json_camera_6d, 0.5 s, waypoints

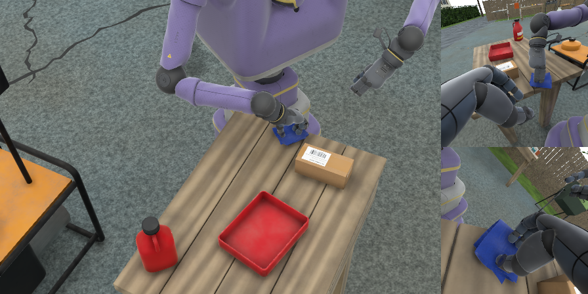R 215 -45 1737, 11 69 71, 88 -40 26, 29, tips 26 17 105, 26 62 106, 7 62 106. L 402 -177 1678, -38 39 84, 50 -68 54, 20, tips 27 -16 106, 26 -52 107, 7 -52 107. Camera 2112, -6 -65 -75
{"right": {"position": [0.215, -0.045, 1.737], "rotation": [-0.465, -0.599, 0.651, 0.879, -0.400, 0.259], "gripper": 0.029, "thumb": [0.026, 0.017, 0.105], "index": [0.026, 0.062, 0.106], "middle": [0.007, 0.062, 0.106]}, "left": {"position": [0.402, -0.177, 1.678], "rotation": [-0.781, -0.621, -0.067, 0.496, -0.682, 0.537], "gripper": 0.020, "thumb": [0.027, -0.016, 0.106], "index": [0.026, -0.052, 0.107], "middle": [0.007, -0.052, 0.107]}}

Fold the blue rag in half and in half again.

{"right": {"position": [0.213, -0.047, 1.740], "rotation": [-0.125, -0.696, 0.707, 0.989, -0.146, 0.030], "gripper": 0.029, "thumb": [0.027, 0.017, 0.105], "index": [0.026, 0.062, 0.105], "middle": [0.007, 0.062, 0.106]}, "left": {"position": [0.402, -0.177, 1.678], "rotation": [-0.781, -0.621, -0.067, 0.496, -0.683, 0.536], "gripper": 0.020, "thumb": [0.027, -0.017, 0.106], "index": [0.026, -0.052, 0.106], "middle": [0.007, -0.052, 0.106]}}
